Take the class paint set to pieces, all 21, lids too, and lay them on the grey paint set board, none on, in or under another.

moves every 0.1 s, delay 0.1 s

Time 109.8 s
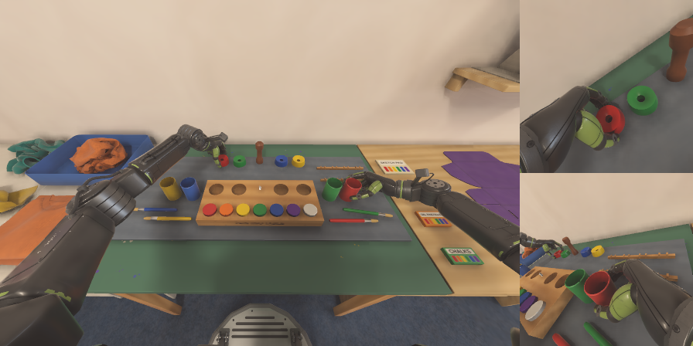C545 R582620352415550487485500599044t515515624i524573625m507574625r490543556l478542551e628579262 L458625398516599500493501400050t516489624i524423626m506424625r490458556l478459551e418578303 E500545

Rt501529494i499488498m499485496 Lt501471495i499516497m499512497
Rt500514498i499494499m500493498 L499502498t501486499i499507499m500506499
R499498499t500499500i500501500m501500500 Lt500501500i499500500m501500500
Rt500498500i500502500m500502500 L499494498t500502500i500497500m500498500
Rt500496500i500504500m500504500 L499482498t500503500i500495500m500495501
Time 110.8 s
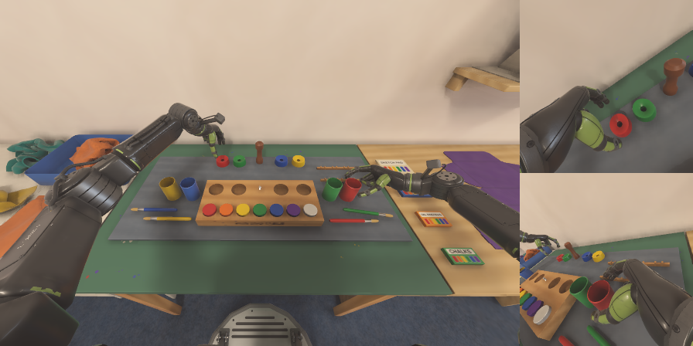C545 R585608352415550487485500599072t515503625i524589625m507590625r490541562l478540556e630574260 L458602394515599499492501400073t515498625i524410626m506410625r490460562l479461555e412568303 E500545

R470466491503497489500r500500502l500500502 L500483453500505503500r500499503l500500502
R458479487504497484500r500499503 L501496445500506503500t500499500i500501500r500500502l500500502
R455490485504497483500 L501499444500506503500r500500502
R455495486505497483500l500500501 L502500444500506503500l501500502
R455497486505496482500l500500501 L502500444499507503500e475498478
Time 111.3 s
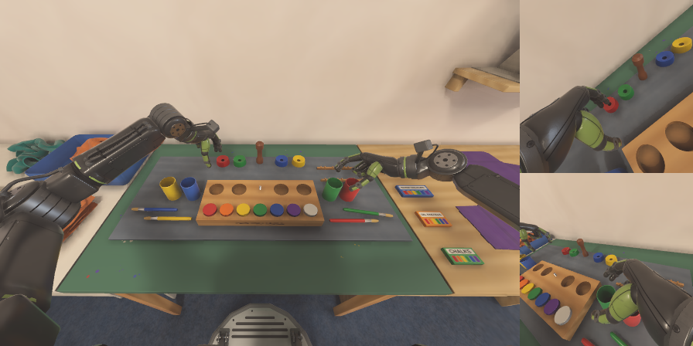C545 R566599346432572487479498598072t515503625i524589625m506590625r490540566l478540558e633566259 L459598367509600500482502402071t515496625i524411626m506410625r490460566l479461559e396569291 E500545

R454497485505496482500 L502500444499507503500e476495478
R454497485504497482500e493498522 L501499444500506503500
R454497485504497482500 L502501444500506503500
R454497486505497482500l501499501 L502503445500506503500
R454498486505497482500 L502512454499505503500
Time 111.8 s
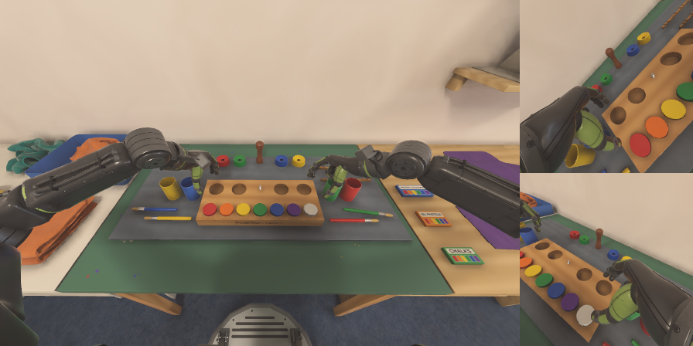C545 R543598338461592491472498596072t515503625i524589625m506590625r490540566l478540559e628566272 L461599338503600501471502404071t515496625i524411626m506410625r490460566l479461560e385567280 E500545

R454497485505497482500 L501525467499504502500
R454498485505497482500 L501530481
R454500485504496482500 L500526492
R460509486504497484500 L500516497
R468521488503497488500 L500506499
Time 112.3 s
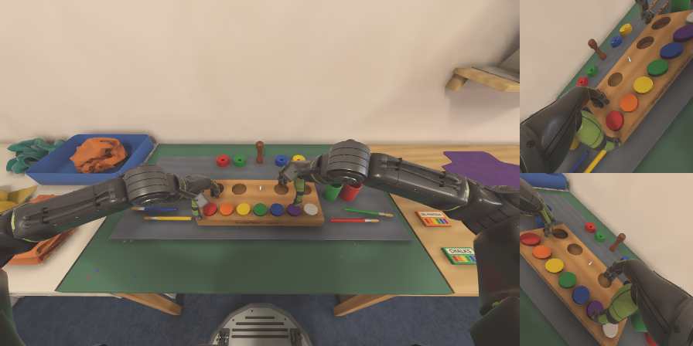C545 R520600331493600498466499594072t515503625i524589625m506590625r490540566l479539559e607568297 L461611329501600500468500405071t515496625i524411626m506410625r490460566l479461560e383572274 E500545

R480527491502498492500e475510516 L501500499
R492525495e489509505
R499516498
R501507499
hold
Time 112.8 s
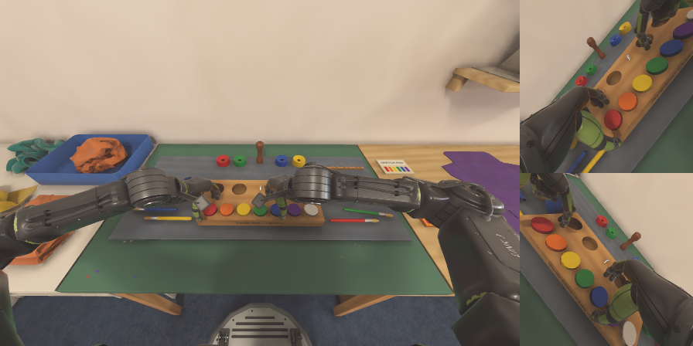C545 R515611329500600500464500593072t515503625i524589625m506590625r490540566l479539559e600572301 L461612329501600500468500405071t515496625i524411626m506410625r490460566l479461560e383572274 E500545

hold
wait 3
R502499500 L502499499
hold
hold
R501499499i500499500m500499500 Lm500501500
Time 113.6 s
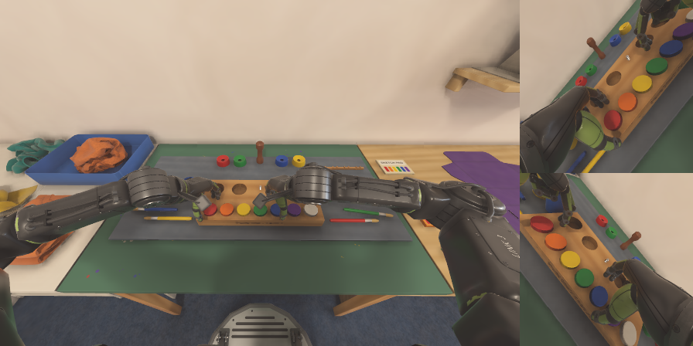C545 R515611329500600500464500593072t515503625i524589625m506590625r490540566l479539559e601572300 L462612329501600500468500405071t515496625i524411626m506410625r490460566l479461560e383572274 E500545

R502505499t500511500i500488500m500488500 L500504501t500489500i500511500m500512500
R503514499 L499512503
R503515499t500510500i500488500m500488500 L499512502t500490500i500511500m500512500
Rt500510500i500488500m500488500 L499505501t500491500i500512500m500512500
Rt500509500i500490500m500489500 Lt500491500i500512500m500511500
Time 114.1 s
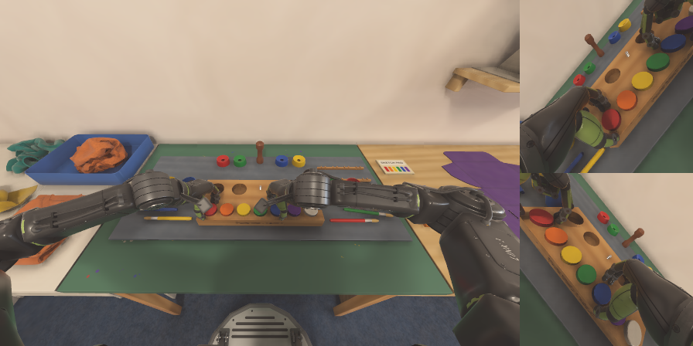C545 R516616329500600500464500593046t515515625i524576625m506576625r490540566l479539559e602575299 L461616330501600500468500405047t515485625i524423626m506423625r490460566l479461560e383574274 E500545

Rt500510500i500494500m500495500 L500500498t500490500i499507500m500505500
Rt500502499i499498499m500498499 Lt500500499i499503499m500500499
R500500499t500510497i499495498m500495497r500501498l500500498 Lt501492498i499507498m500503498r500500499l500500499
Rt501517495i498491497m500491496r500500497 Lt502485496i499511497m500507497r500500497l500500497
Rt501518496i499491498m500491497r500500497l501500497 Lt502480495i499512497m500508497
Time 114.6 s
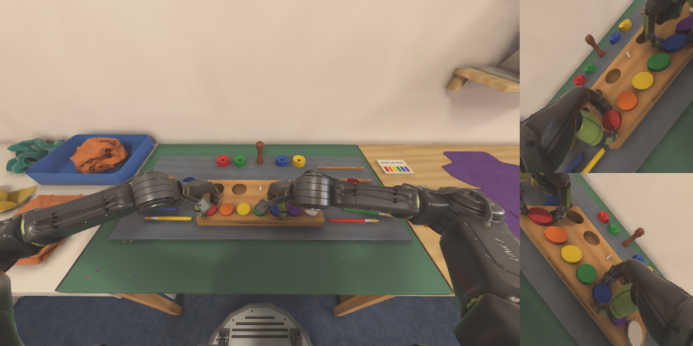C545 R516616329500600500464500593036t515520624i524570625m506571625r490540565l479539558e602575299 L461616330501600500468501405036t515481624i524429626m506430625r490460565l479461559e383574274 E500545

Rt502519496i499489498m500490497r500500497 Lm500507498r500500497l501500497
R501499499r500500497l501501498 L500500499t502480496i498513497m500509498r500500497
Rr500500497l500500498 Ll501499498
R501495499r500500497l500500498 L500496499t502481496r500500497l500499498
R500489499 L500490499
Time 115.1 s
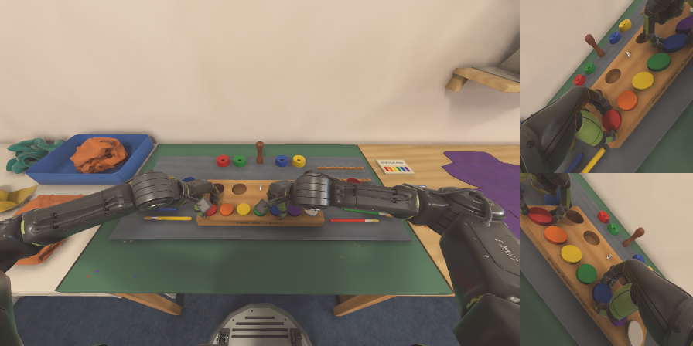C545 R516616329500600500464500593035t515520624i524569625m506570625r490540560l479539555e602575299 L461616330501600500468500405034t515480624i524430626m507431625r490460561l479460555e383573274 E500545

R500480501r500501497l500501498 L500480501r500499497l500500498
R501473505 L500472505t501487498i499510498m499505499l500499498
R502477520 L499476519r500499498
R502488539r500501499l500501499 L498487539500501501500r500499498l500499499
R502497551 L497496552t502485497l500499499
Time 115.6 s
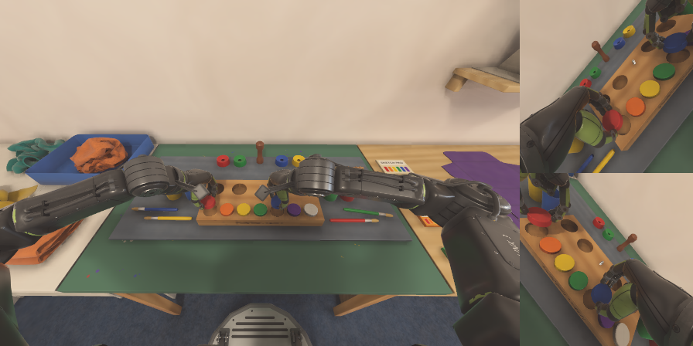C545 R517606336500600500464500593035t516520624i524569625m506570625r490541557l479540552e601569302 L461606337501600500468500405034t515481624i524430626m506432625r490459557l479459552e386570279 E500545

R503502553e489494508 L496500555t502484497m500505498r499499499
R503502553r499501499l500501499 L496501554t502482496i498511498m500506498r499499499
R502501552 L496501553t502480495i498512497m500507497e520498522
R502507550 L495505551t502479495
R503515548 L496513548i498513497
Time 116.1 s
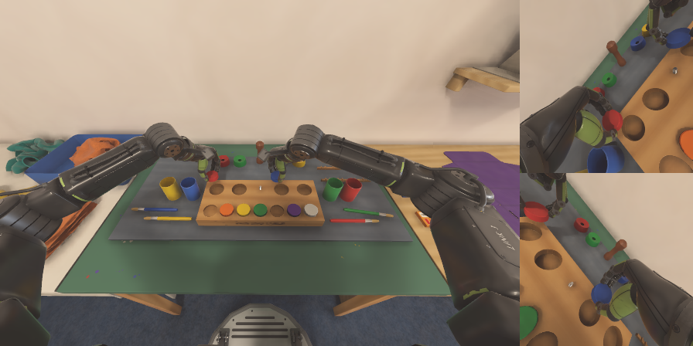C545 R517607361500600499464501593035t516520624i524569625m506570625r490542556l478542551e595568305 L458606362500600499467499406034t515480624i524430626m506432625r490457556l478458551e394571288 E500545

R502525535 L497525535
R501534517 L499534517
R501533503 L500533504
R501524498 L500524499
R500513498 L500513499t502483496i499511497m500506498
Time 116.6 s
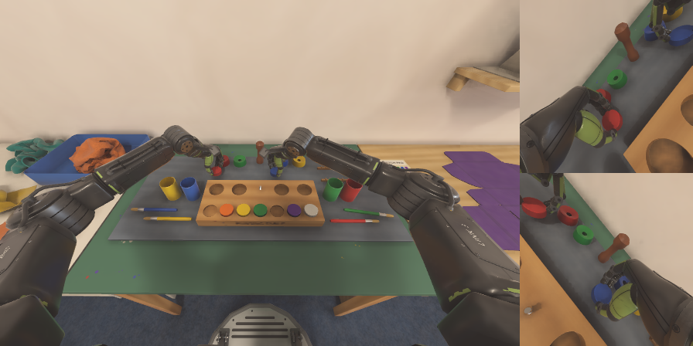C545 R518621377500600500464500593035t516520624i524569625m506570625r490542556l478542551e587575306 L456621378500600499467499406034t515480624i524430626m506432625r490457556l478458551e402577293 E500545

Lt502486497i499510497m500504499
R500502499 L501501499
Lt502484497m500505499
Ri498491498m500491498r500501500
Rt501509499i499496499m500496499 L501500499t501492499i499505499m500502499
Rt500499500i500501500m500501500r500499500 Lt500501500i500499500m500499500
R500495499t500498500i500502500m500503500r500499500 L501493499t500502500i500498500m500497500
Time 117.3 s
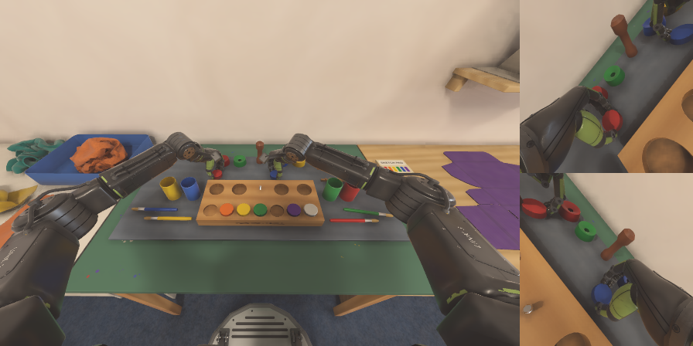C545 R517623377500600501464499593037t515518624i524569625m506570625r490543556l478542551e587575306 L456623378500600500467500406036t514482624i524430625m506431625r490457556l478458551e403577294 E500545

R500484498t500496500i500504500m500505500e501489503 L501482499t500504500i500496500m500495500
R502471493t500490500i500514500m500512500r500499502l500499502 L503470493t500511500i500487500m500487500r500501502l500501502
R505463484t500486500i500519500m500517500r500499503l500499503 L506463482t500514500i500482500m500482500r500501504l501502503
R508468471t500490500i500514500r500499507l501498506 L511469469t501510500r501503505l501502505e487487494
R510481459l501499504 L515482458i499494500r500501506l500501503
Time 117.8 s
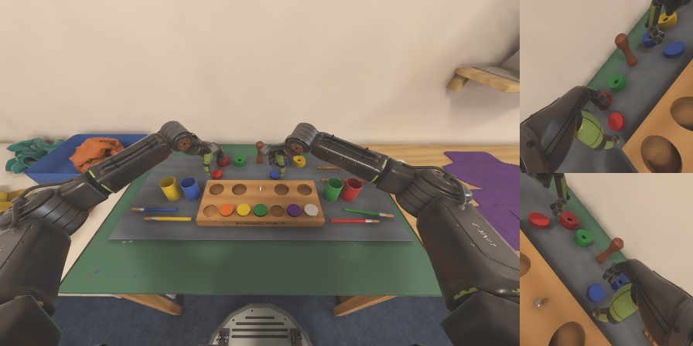C545 R519610370500600501464499593068t515505624i524588626m506588625r490541560l478541554e593569305 L459610371500600500467500406068t515495624i524412626m506413625r490459560l479460554e399572292 E500545

R513492452r500500504l500500503 L518493452
R513497450r500500502l500500502 L519497450r500499503l500500502
R513498450r500500502e526498482 L518498450r500500502
R513498450r500500502 L518498450r500500502
R512500452l501500501 L518499453m501499501l501500502
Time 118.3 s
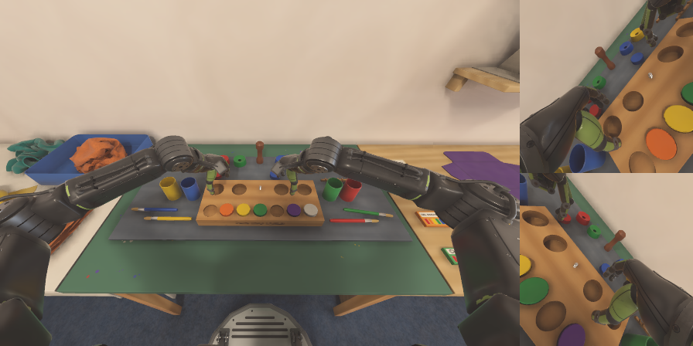C545 R526608344500600501464499593071t515504624i524589625m506589625r490540565l478540558e608569296 L469608346500600501467501406070t515496624i524411626m506411625r490460565l478461557e393573287 E500545

R511504454 L517502455
R509508465l500499501 L513507465
R505512479l500499501 L508512479
R502511491 L504511491
R500505497
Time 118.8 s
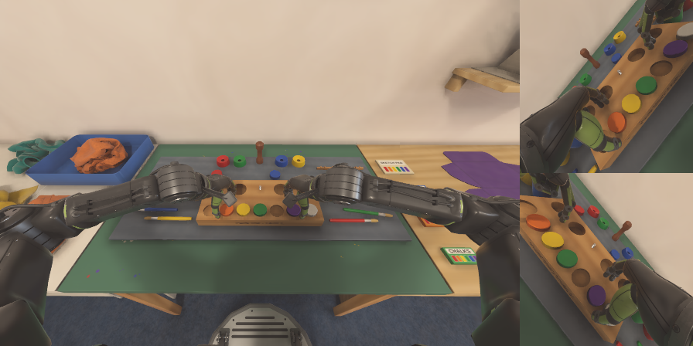C545 R530612330500600500464500593071t515504624i524589625m506589625r490540566l478539560e614571290 L475612331500600500467500406071t515497624i524411626m507410626r490460566l479461559e393576286 E500545

L500500499
hold
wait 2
R500501499t500508500i500493500m500493500 L500501499t500493500i500506500m500507500
R500507499t500513500i500488500m500488500 L500508499t500488500i500511500m500512500
R500513499t500512500i500488500m500488500 L501512498t500488500i500511500m500512500
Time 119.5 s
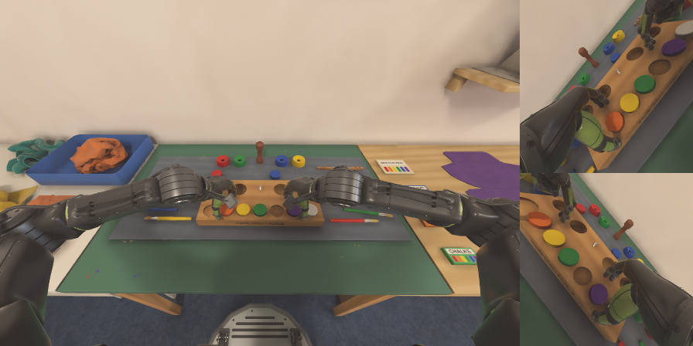C545 R530613329500600500464500593063t515508624i524585626m506586625r490540566l478539560e614572289 L475613331500600500467500406063t515493624i524414626m507414626r490460566l479461559e394578285 E500545

R500509499t500511500i500488500m500488500 L500508498t500489500i500511500m500513500
Rt500510500i500488500m500488500 L500503499t500490500i500512500m500512500
R500501498500500499500t500509500i500494500m500495500 L500501499t500491500i500506500m500506500
Rt500501500i499498500m500498500 Lt500502500i500503500m500503500
Rt500506499i499495499m500497499r500500499l500500499 Lt500494498i500504498m499504498r500500499
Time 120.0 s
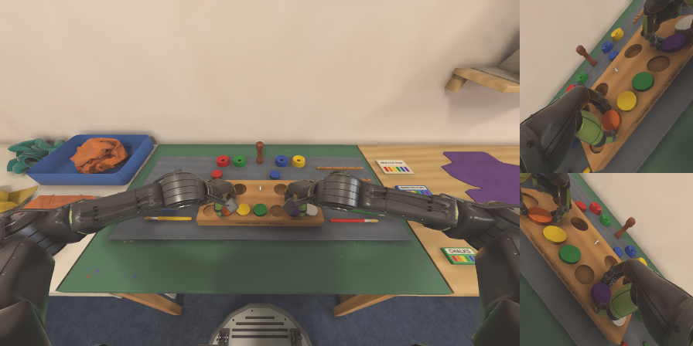C545 R530616330500600501464499593037t515520625i524572626m506571626r490540566l478539560e614574289 L475616331500600500467500406037t515481625i524428626m507429626r490460566l479461559e394579285 E500545

Rt501514497i499491498m500493498r500500497l501500497 Lt501486497i499508498m499507498r500500497l500500497
Rt502520495i499489497m500490496 Lt502479495i499510498m499508497
Rr500500497l501501497 Lr500500497
Rt502521495i498487497m500489497r500500497l501501497 Lt501480495i499511497m500509497r500500497l501499498
Rt502520495m500490497 Li499512497l501499498
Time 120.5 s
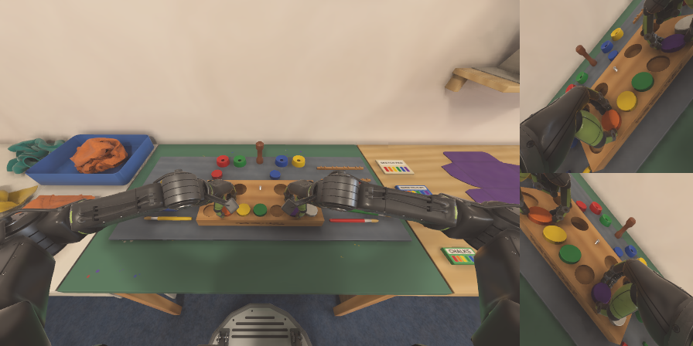C545 R530616330500600501464499593035t515521624i525571625m506569625r490540562l479540556e614574289 L475616331500600500467500406034t515479624i524429625m506430625r490460562l479460556e394579285 E500545

R500499498r500500497l500500498 L500499499t501481496r500500497l501499498
R500493498 L500493499l500500498
R500485499r500501497l500500498 L500485500r500499497l500500498
R500476503 L499476503
R501473511 L499473510r500499498l500499498
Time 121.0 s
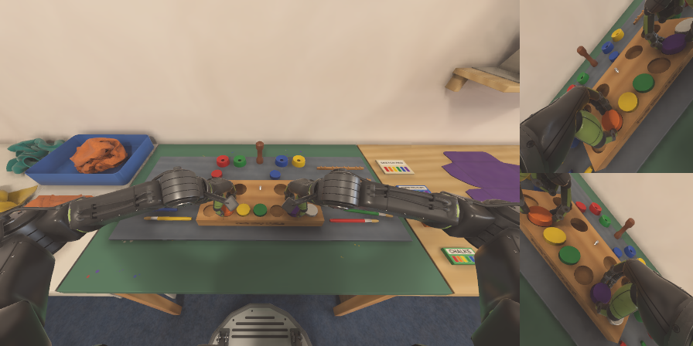C545 R530612329500600500464500593035t515521624i524570625m506569625r490541558l479540553e614571290 L475612331500600500467500406034t515480624i524430625m506431625r490459558l479459553e394576286 E500545

R502481528t502521495r500501499l500501499 L498481529
R503492544 L497492546
R503499553 L497499553i498511498r499499499
R503502554500500501500r499501499l500501499e485497514 L497501554
R503502553 L496501554
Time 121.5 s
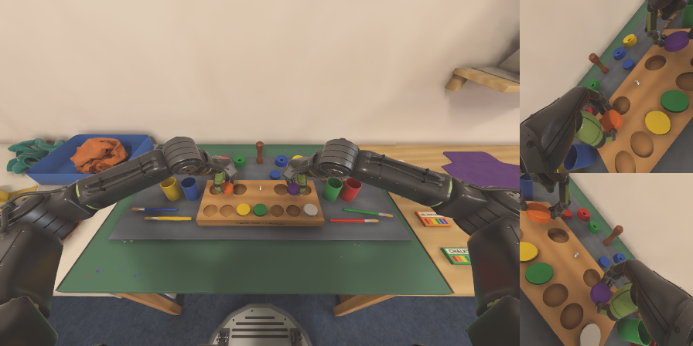C545 R531606350500600499464501593035t515521624i524570625m506569625r490542557l478541552e608568296 L474606351500600499467499406034t515480624i524430625m506431625r490458557l478459551e400574293 E500545

R503503551 L496503552e520497516
R503510549 L497510549e521498515
R503519543 L497518543
R502530525500500500500 L498529527
R501535509 L499535510
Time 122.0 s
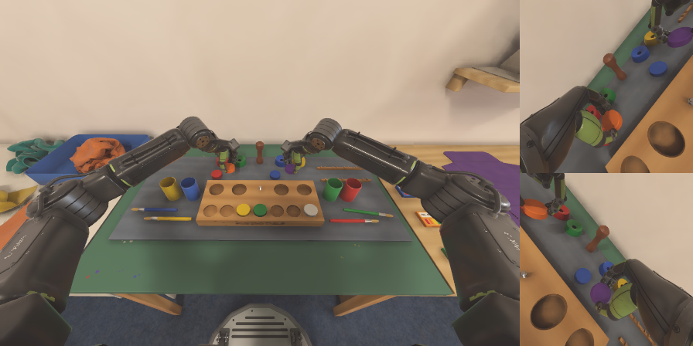C545 R532612375500600499464501593035t515521624i524570625m506569625r490542556l478542551e598571302 L471612377500600499467499406034t515480624i524430626m506431625r490458556l478458551e410575299 E500545

R500529500 L500530500
R500519498 L500519498
R500509498 L500508499
L500502499
hold
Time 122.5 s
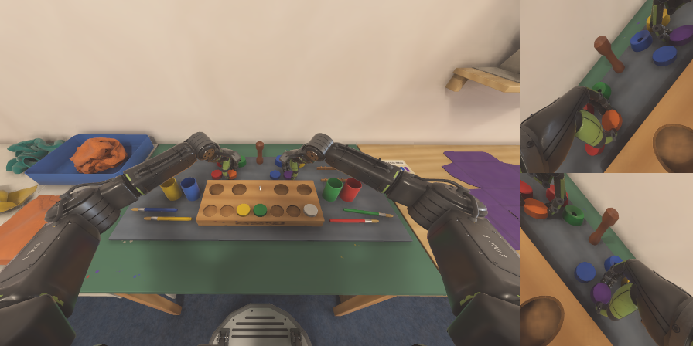C545 R532623377499600500464500593035t515520624i524570625m506569625r490542556l478542551e597575301 L471623378500600500467500406034t515480624i524430626m506431625r490458556l478458551e411579299 E500545

hold
R500502499t501515497i499492498m500494498 Lt502486497i499508498m500506498
R500499499t500504500i500498500m500498500 L500498499t500496500i500502500m500502500
R500490499t500499500i500501500m500501500 L500489499t500501500i500499500m500499500
R501479497t500497500i500504500m500504500 L501477498t500503500i500496500m500496500
R503467490t500496500i500507500m500507500 L503466489t500505500i500493500m500493500
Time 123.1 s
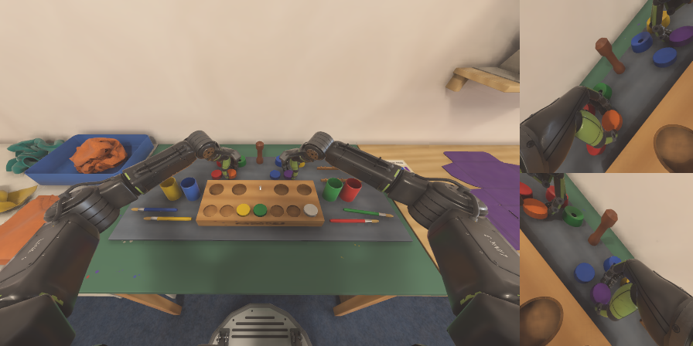C545 R532619376500600499464501593039t515518625i525572626m506571625r490542556l478542551e597573301 L471619378500600499467500406039t515482624i524428626m506429625r490458556l478458551e411577299 E500545

R505464479t500483500i499519500m500519500r500498503l500499501e516482495 L507464477t500517500i499481500m500481500r500502503l501502503
R507473465t500487500i499516500r500498506l501498505 L511474465t500513500i499484500m500484500r500502506l500502505e489490497
R510486455l500499504 L515488455i500491499r500501505l500501504
R511495451500500500500l500499503 L516495451l500500502
R511497450r500500502l501499504 L517497450r500500502l501500502
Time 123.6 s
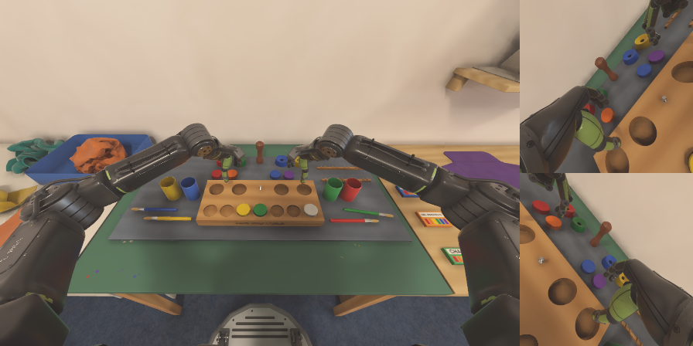C545 R537608358500600500464500593071t515504625i524590626m506589625r490540562l478540555e610568294 L478608359500600500467500406070t515496624i524411625m506411625r490460562l478460556e405574296 E500545

R511498450r500500502l501499504 L517498451r501501503
R510498451r500500502 L516499451r500500502l500500502
R509501453r500500502 L515501453r500500502l500500502
R509504458r500500502 L514504458e505506501
R506509471 L510509471e505505501
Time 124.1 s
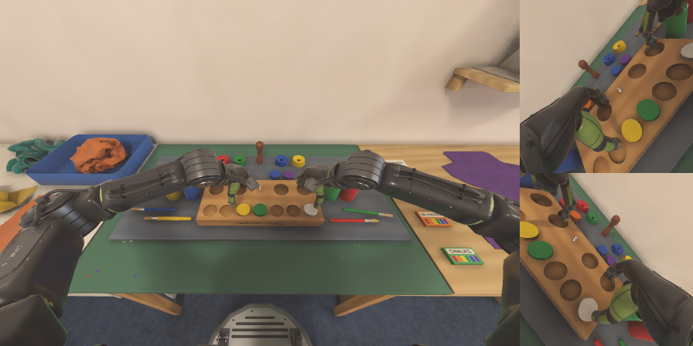C545 R542609333500600500464499593072t515503624i524590626m506589625r490540565l479539559e622568280 L487609335500600500467500406071t515496624i524411625m506411625r490460565l478461559e405578296 E500545

R503512485 L505512484r500500501l501500501
R500509494 L501508494
L500503498
hold
hold
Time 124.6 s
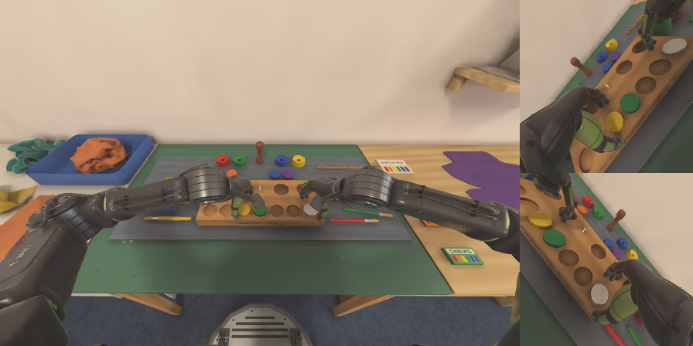C545 R543613329500600499464500593072t515503624i524590626m506589625r490540566l479539559e624569278 L488612331500600500467500406071t515496624i524411625m506411625r490460566l479461560e405580295 E500545

hold
hold
L499499499
R499499500 L498499499
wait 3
R499503499t500511500i500489500m500488500 L500503499t500487500i500513500m500512500
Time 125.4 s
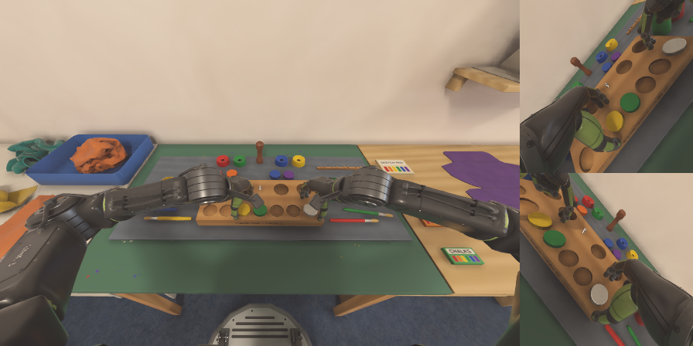C545 R543612329500600499464500593072t515503624i524590626m506589625r490540566l479539559e624569278 L488612331500600500467500406071t515496624i524411625m506411625r490460566l479461560e405580295 E500545

R499511499t500512500 L500509499
R499512498t500511500i500489500m500488500 L500511499t500488500i499512500m500512500
R499506498t500510500i500488500m500488500 Lt500490500i500512500m500512500
Rt500509500i500488500m500489500 Lt500491500i500510500m500511500
Rt500510500i500492500m500495500 L499500498t500495500i500505500m500505500
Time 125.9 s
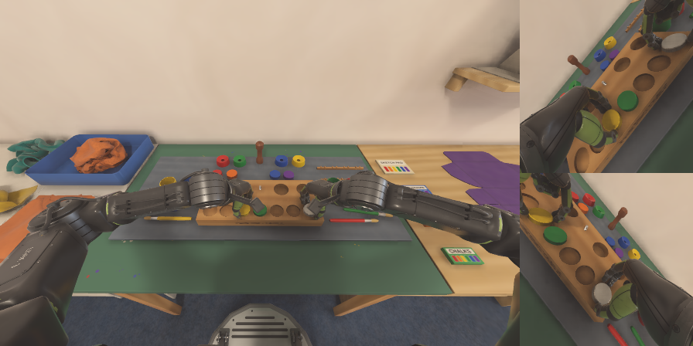C545 R543616330499600500464500593039t515518625i524573626m506571626r490540566l479539559e623571278 L488616331500600500467500406036t515481625i524428626m506430625r490460566l479461560e405581294 E500545

Rt500500499m500499500 Lt500498499i499503499
R500501499t501507498i500497499m500496498r500500499 Lt501490498i499506499m500503499r500499498l500500498
Rt501515497i499493498m500492497r500500497l501500498 L500501499t502482496i499510498m500507497r500500497
Rt502521496i499491498m500490497 Lt502480496i499511498m500508497r500500497l500500497
Rr500500497l501500497 Lt502479495i498512497m500510497r500500497
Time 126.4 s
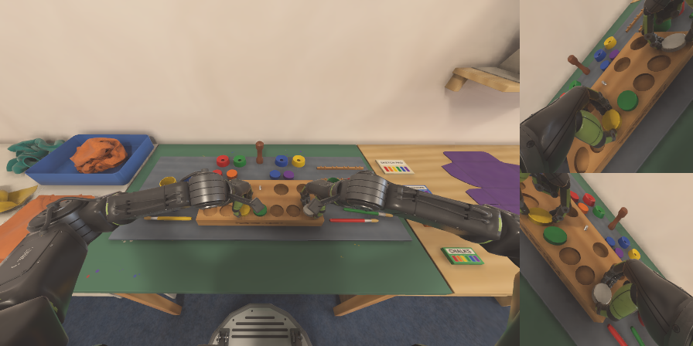C545 R543616330499600500464500593036t515520624i524570625m506570625r490540563l479539558e623571278 L488616331500600500467500406034t515479624i524429626m506431625r490460564l479460557e405582294 E500545

R500500498t501520496i499490498m500488497r500500497 Lm500509497r500500497l501500498
Rt501520495l501500498 Li498513497r500500497l501499498
R499497498r500500497l500500498 L499497499r500500497l501499498
R499490498 L499491499l500500498
R499481501r500501497l500500498 L499481501t502483497i499511498m500507498r500499497l500500498
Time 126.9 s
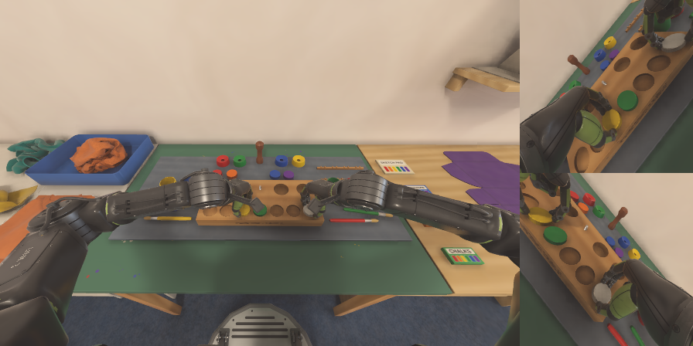C545 R543614329500600500464500593035t515520624i524570626m507570626r490540559l479539554e623570278 L488614331500600500467500406034t514479624i524429626m506431625r490460559l479460554e405581294 E500545

R500473504 L500473504t502486497i499509498m500506498l500500498
R502475517r500501498l500501498 L500475517l500499498
R503486535 L499486537r500499499
R504496549 L498496550t502485497
R504500554500500499500r500501499l500501499 L498500554500500500500t502484497r499499499l500499499
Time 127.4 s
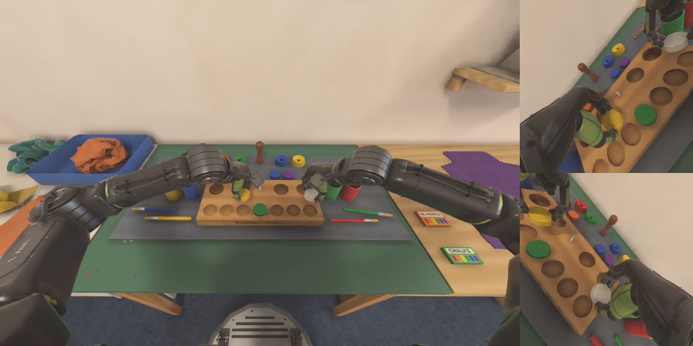C545 R544606343500600499464501593035t515520624i524570626m507569626r490541557l478540552e620568284 L488606345500600499467499406034t515480624i524430626m506431625r490458557l479459551e408576299 E500545

R505501553e482499521 L498501554t502482496i499510498m500507498r499499499e514493511
R505502552e481499521 L498501553t502480495i498512497m500508497e518493512
R505506551r500501499l500501500e479502521 L498505552t502479495r500499499e520496511
R504513548 L498513549
R503523536 L498523538r500499500
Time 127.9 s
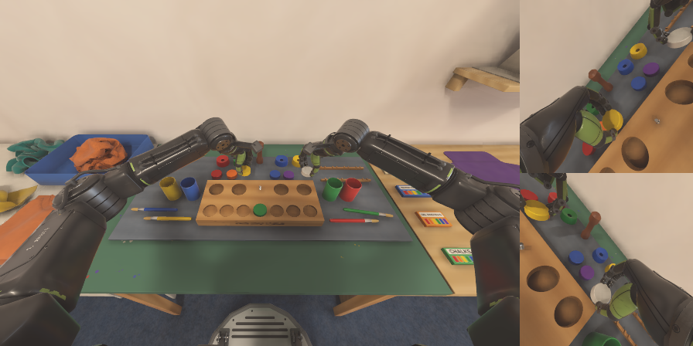C545 R546608369500600499464501593035t515520624i524570626m507569626r490542556l478541551e611568293 L487608370499600498467498406034t515479624i524430626m506432625r490457556l478458551e415573303 E500545

R502533518 L499533519501499500500
R501533505 L500534505
R500526499 L500525499
R500515498 L499514499t502482496i499511497m500507498
L499506499t502486497i499509498m500505499
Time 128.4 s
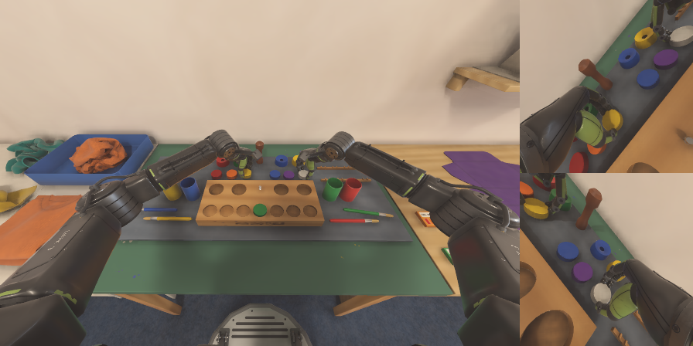C545 R547623377500600499464501593035t515520624i524570625m507569626r490543556l478542551e605574296 L486623378499600499467499405034t515479624i524430626m506432625r490457556l478458551e421579304 E500545

hold
Lt502485497
Lt502484497m500506498
Rt500511498i499495499m500494498 Lt501492499i499505499m500503499
Rt500501500i500500501m500499500 Lt499500500i500501500m500500501
R500495499t500498500i500502500m500502500 L499494499t500502500i500498500m500498500
R500483498t500496500i500504500m500504500 L499482499t500504500i500495500m500495500
R495471494t500491500i500512499m500513500r500499502l500500501 L499467499t500509500i500488500m500487500r500501502l500501501
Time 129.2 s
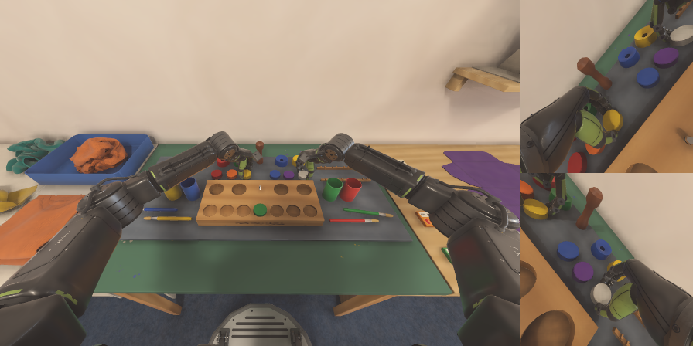C545 R547622377500600500464500593039t515517624i524571626m507571626r490543556l478542551e605574296 L486622378499600499468499405038t515482624i524428626m506430625r490457556l478458551e421578304 E500545

R487463485t500484500i500519500m500520500r500498506l500500503e503484503 L499454499t500515500i500482500m500481500r500500504l501502505e498477506
R477468475t500489500m500515500r500499505l500499504 L498448497t500511500i500487500r500501505l500501504e498473507
R468482466t500495500i499507500r500499503l501498506 L494446493r500501503l501502504
R464494462r500500502l501498504 L486453485500499499500r500503504l500501504
R462497461r500500502l501499503 L476464475499497497500l501501504
